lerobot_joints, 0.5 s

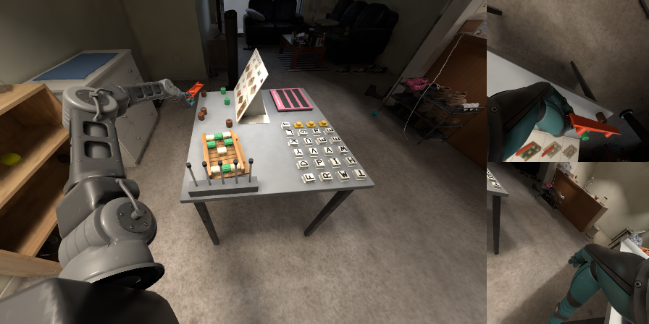R joints 22 114 -14 132 89 -52 43, 433 -365 162, 0 0 -100, 100 0 0, 96, tips 15 -12 123, 21 106 124, 4 106 125, -13 107 122. L joints 31 106 -66 56 141 -25 165, 329 988 111, 68 73 -9, -3 14 99, 0, tips 15 -39 124, 24 -53 126, 6 -53 125, -11 -43 55. Torso joints 223. Base. Head 63 49. Camera 195 70 554, 30 59 -75, 89 -45 0
{"right_j1.pos": 22.4, "right_j2.pos": 114.3, "right_j3.pos": -14.4, "right_j4.pos": 132.4, "right_j5.pos": 88.7, "right_j6.pos": -52.3, "right_j7.pos": 42.9, "right_grip.pos": 100, "right_thumb_x.pos": 14.9, "right_thumb_y.pos": -12.0, "right_thumb_z.pos": 123.1, "right_index_x.pos": 21.1, "right_index_y.pos": 105.6, "right_index_z.pos": 124.2, "right_middle_x.pos": 3.9, "right_middle_y.pos": 106.2, "right_middle_z.pos": 125.3, "right_ring_x.pos": -12.5, "right_ring_y.pos": 106.7, "right_ring_z.pos": 121.6, "left_j1.pos": 30.9, "left_j2.pos": 106.3, "left_j3.pos": -65.7, "left_j4.pos": 55.9, "left_j5.pos": 140.7, "left_j6.pos": -25.2, "left_j7.pos": 164.9, "left_grip.pos": 0, "left_thumb_x.pos": 15.2, "left_thumb_y.pos": -38.6, "left_thumb_z.pos": 123.6, "left_index_x.pos": 24.2, "left_index_y.pos": -52.6, "left_index_z.pos": 125.6, "left_middle_x.pos": 5.8, "left_middle_y.pos": -52.9, "left_middle_z.pos": 124.7, "left_ring_x.pos": -10.7, "left_ring_y.pos": -42.8, "left_ring_z.pos": 55.5, "t1.pos": 222.6, "forward.pos": 0.0, "left.pos": 0.0, "turn_left.pos": 0.0, "pan.pos": 63.0, "tilt.pos": 48.7}

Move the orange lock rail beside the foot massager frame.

{"right_j1.pos": 22.2, "right_j2.pos": 114.3, "right_j3.pos": -14.2, "right_j4.pos": 132.4, "right_j5.pos": 88.7, "right_j6.pos": -52.4, "right_j7.pos": 42.9, "right_grip.pos": 100, "right_thumb_x.pos": 14.9, "right_thumb_y.pos": -11.9, "right_thumb_z.pos": 123.1, "right_index_x.pos": 21.1, "right_index_y.pos": 105.6, "right_index_z.pos": 124.2, "right_middle_x.pos": 3.9, "right_middle_y.pos": 106.2, "right_middle_z.pos": 125.3, "right_ring_x.pos": -12.6, "right_ring_y.pos": 106.7, "right_ring_z.pos": 121.6, "left_j1.pos": 42.5, "left_j2.pos": 111.6, "left_j3.pos": -82.1, "left_j4.pos": 56.4, "left_j5.pos": 150.2, "left_j6.pos": -24.8, "left_j7.pos": 157.6, "left_grip.pos": 0, "left_thumb_x.pos": 19.9, "left_thumb_y.pos": -73.8, "left_thumb_z.pos": 104.6, "left_index_x.pos": 18.8, "left_index_y.pos": -33.8, "left_index_z.pos": 115.8, "left_middle_x.pos": 4.9, "left_middle_y.pos": -37.6, "left_middle_z.pos": 116.3, "left_ring_x.pos": -10.7, "left_ring_y.pos": -42.8, "left_ring_z.pos": 55.4, "t1.pos": 222.7, "forward.pos": 0.0, "left.pos": 0.0, "turn_left.pos": -4.8, "pan.pos": 62.9, "tilt.pos": 48.7}
